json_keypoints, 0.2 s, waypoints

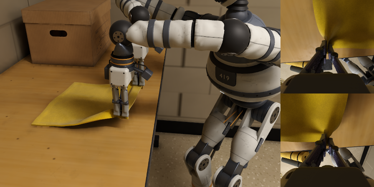R 339 -188 69, 0 0 -100, -77 -63 0, 6. L 512 -47 72, 2 -3 -100, -77 -63 0, 4. Camera 901 547 494, -54 -70 -46, -79 61 0
{"right": {"points": [339.0, -187.8, 189.4, 349.6, -179.4, 69.5, 329.3, -196.0, 69.4]}, "left": {"points": [509.0, -43.7, 191.7, 502.2, -54.7, 71.8, 521.0, -39.3, 71.8]}}

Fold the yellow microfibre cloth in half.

{"right": {"points": [335.0, -183.4, 203.4, 344.5, -175.5, 83.5, 326.1, -190.9, 83.4]}, "left": {"points": [501.8, -38.2, 204.7, 495.2, -48.0, 84.8, 512.1, -33.7, 84.8]}}
